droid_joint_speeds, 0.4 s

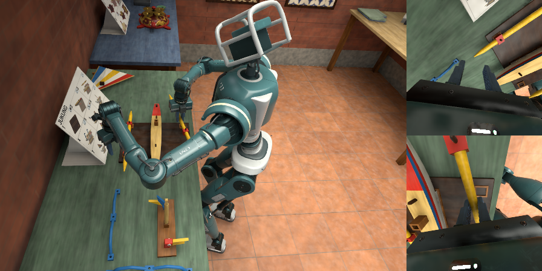R joints 64 24 -80 118 -112 100 -40, 334 -40 80, 1 0 -100, -76 -64 0, 17. L joints 67 60 -58 99 -100 103 11, 461 340 168, 0 0 -100, -39 -92 0, 42. Torso joints 395. Base. Camera -71 985 1062, 18 -69 -70, -94 -34 9

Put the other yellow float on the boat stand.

[-0.08, -0.52, -0.24, -0.07, -0.16, 0.02, 0.99, 1.00, -0.01, 0.00, 0.00, 0.00, 0.00, -0.01, 0.00, 0.62, 0.003, 0.000, 0.000, 0.000]
